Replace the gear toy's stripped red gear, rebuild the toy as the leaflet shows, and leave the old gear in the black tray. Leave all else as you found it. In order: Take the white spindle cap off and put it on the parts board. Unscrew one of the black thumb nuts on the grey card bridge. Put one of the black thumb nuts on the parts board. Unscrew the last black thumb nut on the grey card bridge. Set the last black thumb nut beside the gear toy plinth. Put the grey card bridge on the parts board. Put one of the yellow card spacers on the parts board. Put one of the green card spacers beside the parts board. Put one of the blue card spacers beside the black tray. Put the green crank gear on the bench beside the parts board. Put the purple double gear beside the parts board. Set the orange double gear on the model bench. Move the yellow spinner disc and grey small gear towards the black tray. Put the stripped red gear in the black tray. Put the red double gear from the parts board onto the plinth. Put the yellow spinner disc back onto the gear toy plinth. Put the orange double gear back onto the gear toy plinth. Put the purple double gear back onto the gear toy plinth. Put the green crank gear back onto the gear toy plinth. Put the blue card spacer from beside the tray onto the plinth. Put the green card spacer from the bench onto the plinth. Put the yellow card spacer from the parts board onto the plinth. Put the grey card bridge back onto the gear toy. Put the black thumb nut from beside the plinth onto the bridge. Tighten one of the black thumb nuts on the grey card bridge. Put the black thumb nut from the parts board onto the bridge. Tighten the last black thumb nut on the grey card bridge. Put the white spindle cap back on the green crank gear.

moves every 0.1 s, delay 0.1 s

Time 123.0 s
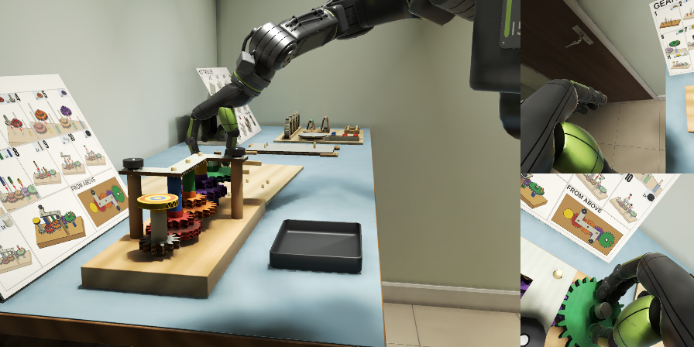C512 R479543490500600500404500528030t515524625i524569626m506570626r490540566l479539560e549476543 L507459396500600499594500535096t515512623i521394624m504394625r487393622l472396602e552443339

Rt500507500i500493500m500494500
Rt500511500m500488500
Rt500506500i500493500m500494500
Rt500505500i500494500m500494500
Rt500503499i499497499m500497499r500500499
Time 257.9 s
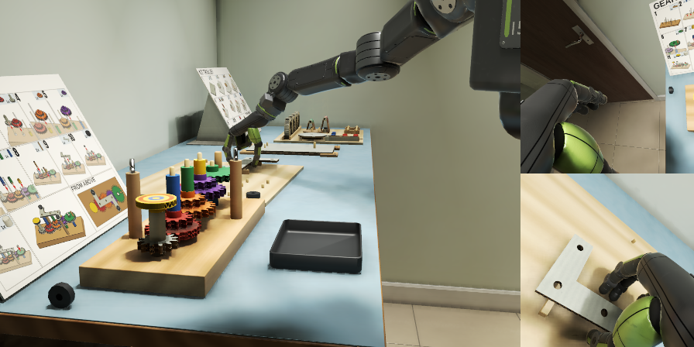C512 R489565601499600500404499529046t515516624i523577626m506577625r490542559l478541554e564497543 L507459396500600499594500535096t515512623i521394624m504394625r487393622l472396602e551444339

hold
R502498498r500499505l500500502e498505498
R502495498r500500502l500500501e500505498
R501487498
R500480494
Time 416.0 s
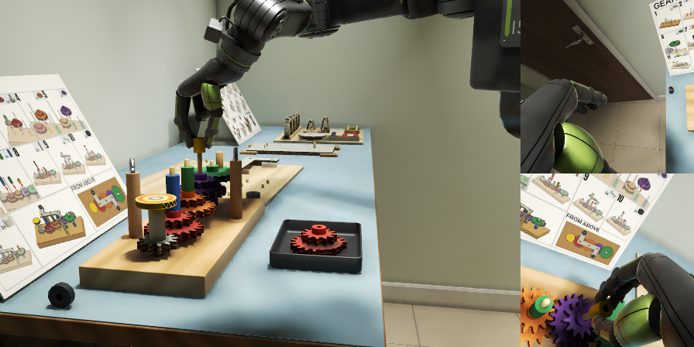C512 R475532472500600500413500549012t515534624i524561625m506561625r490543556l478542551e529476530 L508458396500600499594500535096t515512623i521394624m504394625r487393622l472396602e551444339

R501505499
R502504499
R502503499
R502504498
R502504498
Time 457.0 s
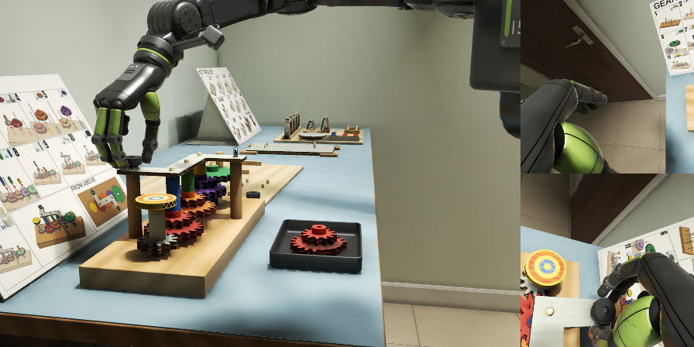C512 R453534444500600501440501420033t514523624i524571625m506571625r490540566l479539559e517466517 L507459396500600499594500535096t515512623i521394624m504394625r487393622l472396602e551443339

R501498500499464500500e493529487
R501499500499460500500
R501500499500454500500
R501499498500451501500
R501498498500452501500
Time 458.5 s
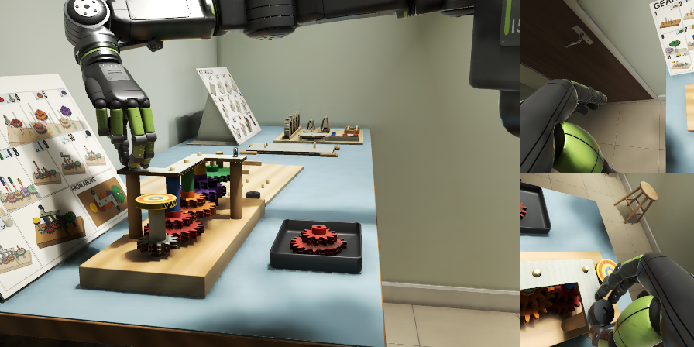C512 R453534443500600500558500419033t514523624i524571625m506571625r490540566l479539559e505478486 L507459396500600499594500535096t515512623i521394624m504394625r487393622l472396602e551443339

Rt501501500i500499500m500499500
R502498500500502500500t501504500i500495500m500495500
R502498500500503500500i500495500
R503499500500504501500t500504500i500495500m500495500
R503499499500507501500t500504500i500497500
R503499499500523500500t500505499i500498499m500498499
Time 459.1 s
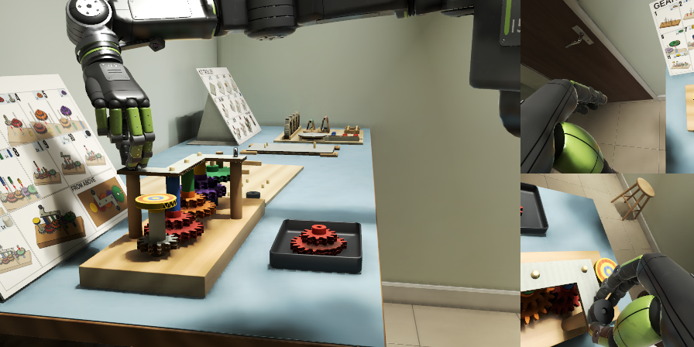C512 R453534444500600500555500417025t515526624i524566626m506566625r490540566l479539559e505479488 L507459396500600499594500535096t515512623i521394624m504394625r487393622l472396602e551443339

R502499500500540500500t502511497i499496499m500495498r500500497l501501498e516499549
R503498500500548500500t503517495i499493498m500493497
R503498499499550500500r500500497l501501497e520491544
R503498499499546500500t503516496i499491498m500491497r500500497
R503498498499539500500t504516496l500500498
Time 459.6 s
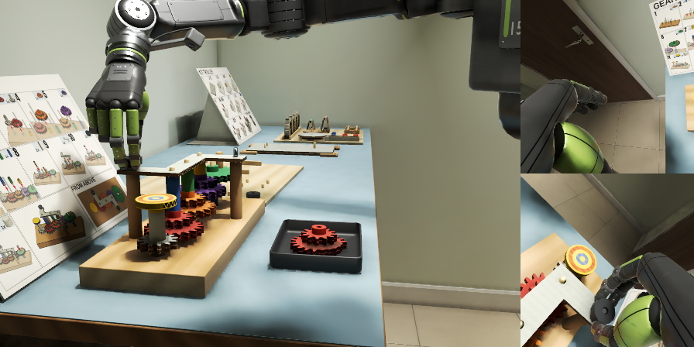C512 R453535444500600501488501401022t514528624i524565625m506565625r490540563l479540557e513477511 L507458396500600499594500535096t515512623i521394624m504394625r487393622l472396602e552443339

R503498498500535500500r500500497l500500498
R503499498500534500500l500500498e505486508
R503499498500534501500r500500497l500501498
R503499498500534501500
R503499498500535500500e495495495
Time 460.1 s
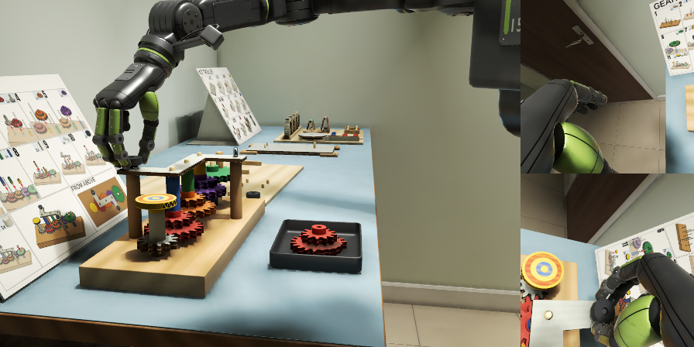C512 R453534444500600500428500431022t513528624i524564625m506565625r491540559l479540553e518470518 L507458396500600499594500535096t515512623i521394624m504394625r487393622l472396602e551443339

R503499498500538500500t506515496r499501498l500501498
R502499498500541500500
R502499497501545500500e483500474
R502499496501550500500t504514496r500502499
R501499496501553500500i498492497e478502456
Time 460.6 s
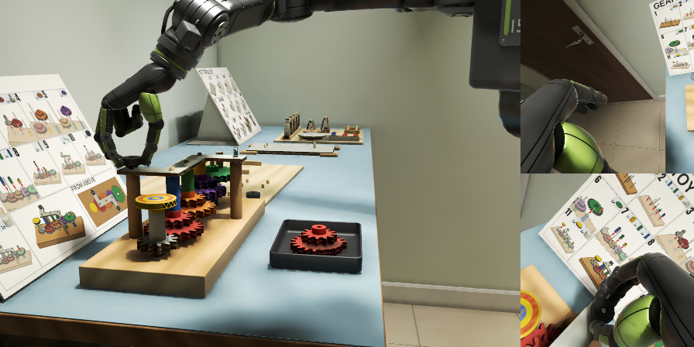C512 R452534444500600500400500498022t515529624i524565626m506565625r490541556l478541551e514469512 L508458396500600499594500535096t515512623i521394624m504394625r487393622l472396602e551443339

R501499496501553500500m499492497e480502452
R501498497501553500500t504515496e483504450
R501498497501554500500t504516496i499491498m500491497
R501498497500554500500
R501499498500553500500e494504453
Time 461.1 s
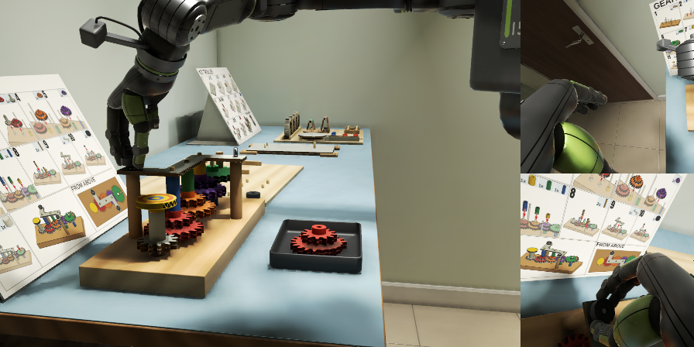C512 R453535445500600500453500589022t515529624i524565625m506565625r490543556l478542551e504473484 L508458396500600499594500535096t515512623i521394624m504394625r487393622l472396602e552443339

R501499498501553500500e496496449
R501498498501552500500t504514496
R501498498500535500500t504513496i498492497m500492497
R501499499500514500500t504512497
hold
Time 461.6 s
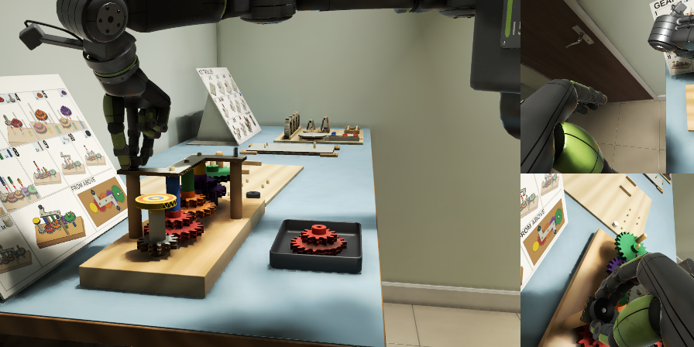C512 R453535444500600500530500595022t516529624i524566626m506565626r490543556l478542551e503474467 L508459396500600499594500535096t515512623i521394624m504394625r487393622l472396602e552443339

R501498499t503514496i498490498m500491497
Rt502513496i499492498m500493497
R501498498500499500500t501505499i500496499m500497499
R501499498500497500500t500499500i500501500m500501500
R501499499500496500500t500497500i500503500m500503500
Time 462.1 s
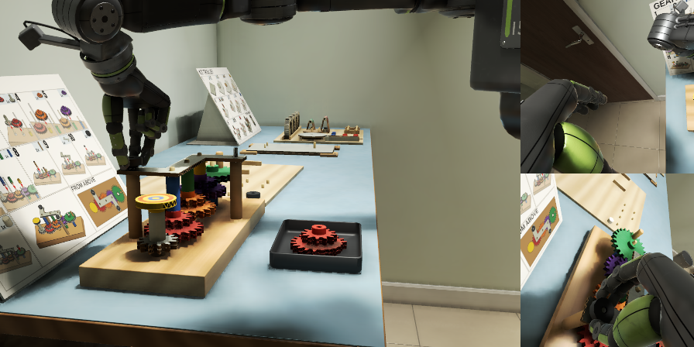C512 R453535444500600500532500595022t516529624i524566626m506566625r490543556l478542551e503474466 L508458396500600499594500535096t515512623i521394624m504394625r487393622l472396602e551443339

R501499499500495500500t500495500i500504500m500504500
R501498499500479501500e498492513
R502498500500460501500
R503498501500450500500i499500500
R503498500500447499500m500501500r500500501l500500501e504486539
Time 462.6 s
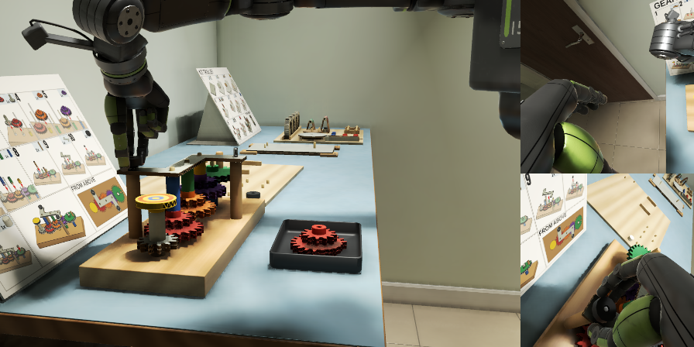C512 R453535444500600500489500599032t516524624i524571626m506571626r490543556l478542551e503469479 L507459396500600500594500535096t515512623i521394624m504394625r487393622l472396602e551443339

R502498500500447500500t499499500r500498504l500499503
R502498500500447500500r500499503
R502499499500447500500r500498506l501498505e513494544
R502499499500447500500m500499500r500499505l500500503
R503499500500448500500r500500504l500500503
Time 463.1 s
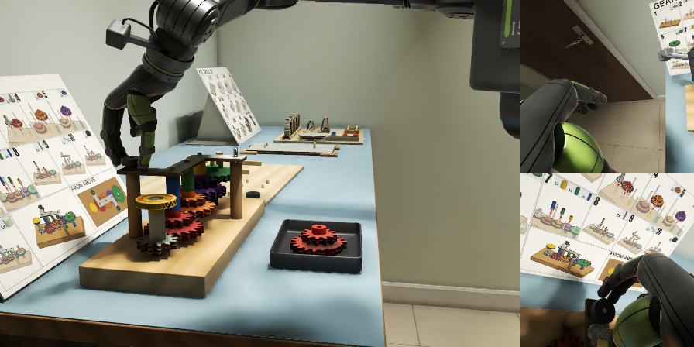C512 R452535444500600501409500542033t516523624i523570626m506572626r490540561l478540556e509465503 L508459396500600499594500535096t515512623i521394624m504394625r487393622l472396602e551443339

R502498500499448500500r500500502l500500502e518500536
R501497500499453500500r500500502
R501497500499460500500r500500502l500500501e511494517
R501498500499463500500l501500501
R501498500499466500500r500500501
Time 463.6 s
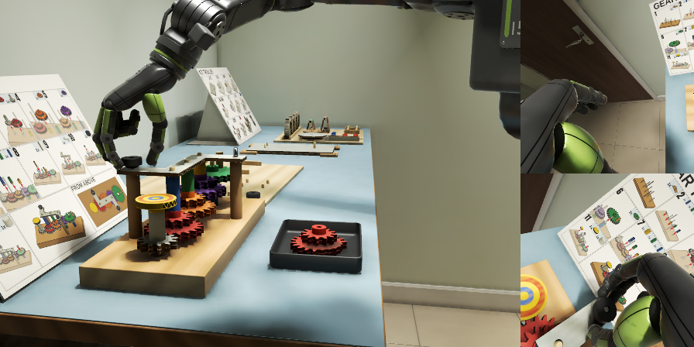C512 R453535444500600501407500463033t516523624i523570626m506571626r490540565l478540558e516463515 L508458396500600499594500535096t515512623i521394624m504394625r487393622l472396602e552443339

R500499500500469500500
R500499501500470500500l500499501
R500499500500469500500e497519498
R501499500500466500500e496527493
R502499499500463500500e493529487
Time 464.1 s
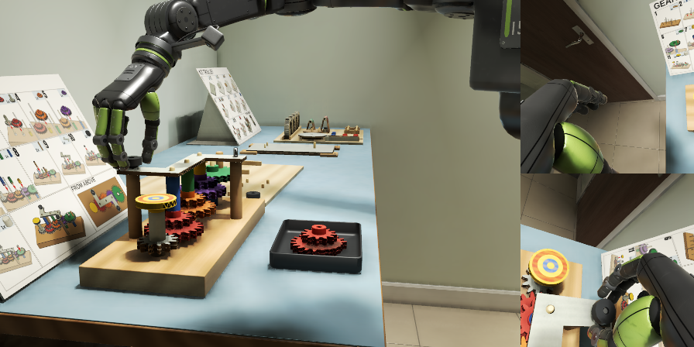C512 R453534444500600500445500417033t516523624i523570626m506571626r490540566l479539560e517468517 L508458396500600499594500535096t515512623i521394624m504394625r487393622l472396602e552443339

R502499500500460500500
R501499500500455500500
R501498499500451501500
R501498498500451501500
R501499499500457500500
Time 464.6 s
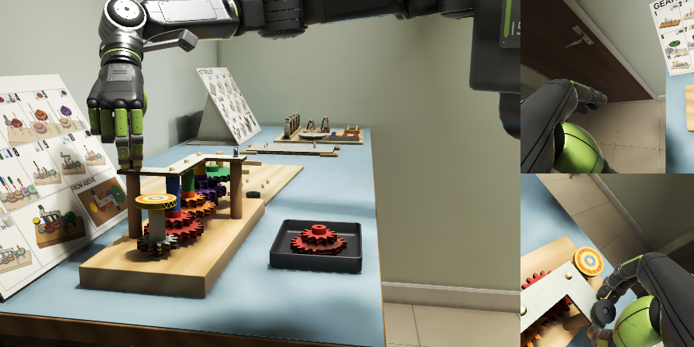C512 R453535444500600500521500402033t516523624i523570626m506571626r490540566l479539560e509478502 L507458396500600499594500535096t515512623i521394624m504394625r487393622l472396602e552443339

R502498499501475500500
hold
hold
hold
R502499500500500500500
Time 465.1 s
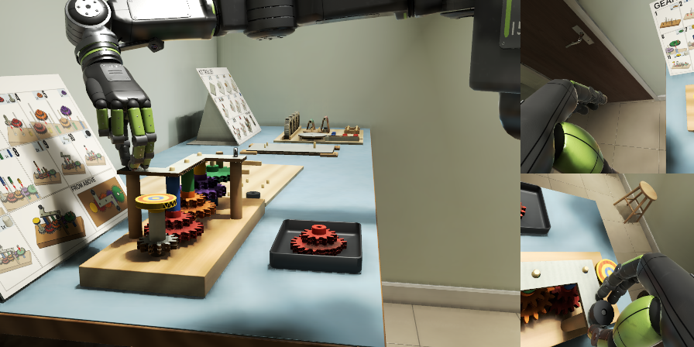C512 R453534444500600499558500419033t516523624i523570626m506571626r490540566l479539560e505479487 L508458396500600499594500535096t515512623i521394624m504394625r487393622l472396602e551443339

Rt499501500i500498499m500498499
Rt499504501i500494500m500494500
R502498499501502500500t500504500i500495500
R502498500501504500500t500505500i500496500m500496500
R502498500500504501500t500504499i500500499m500499499
